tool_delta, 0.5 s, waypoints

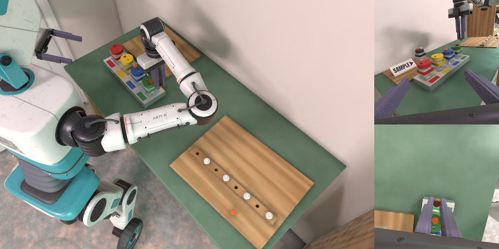R -109 864 735, 0 100 -1, -77 0 -64, 15. L -489 877 941, 97 21 -10, -10 0 -100, 128. Base. Camera 996, 0 84 54, 100 0 0

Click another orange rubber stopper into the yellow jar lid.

R300507493500499500493 L499500500500500500500 B500500500
